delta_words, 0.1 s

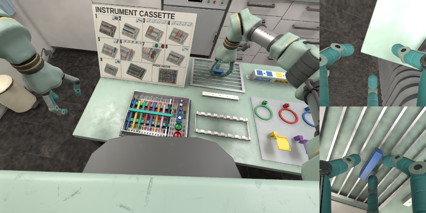R 288 534 521, 0 100 0, -18 0 -98, 39, tips 0 -31 146, 22 13 146, -23 13 146. L -319 413 273, 0 100 -1, 76 0 65, 69, tips 0 43 147, 37 -21 147, -37 -21 147. Base. Head 2 59. Camera 556, 0 86 51, 100 0 0

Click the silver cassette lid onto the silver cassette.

R right 0 close 5t500504499i498499499m503499499 L open 1t500500500i500500500m500500500 B500500500 E499499
